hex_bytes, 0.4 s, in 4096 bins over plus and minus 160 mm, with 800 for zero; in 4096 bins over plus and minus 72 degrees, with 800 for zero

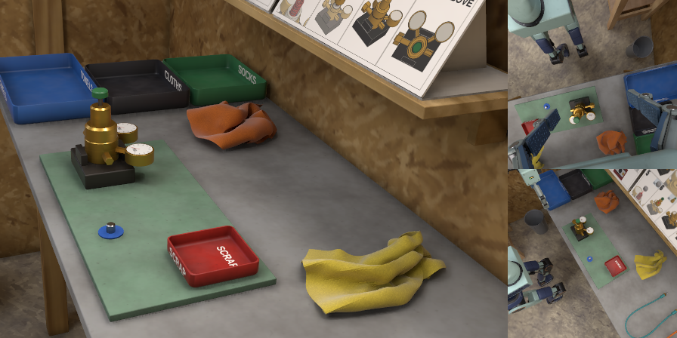R -409 260 1187, 0 100 0, -45 0 89, 138. Camera 609, 3 44 90, 100 -7 0

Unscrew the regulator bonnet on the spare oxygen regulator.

7967A884D8008009D54A3
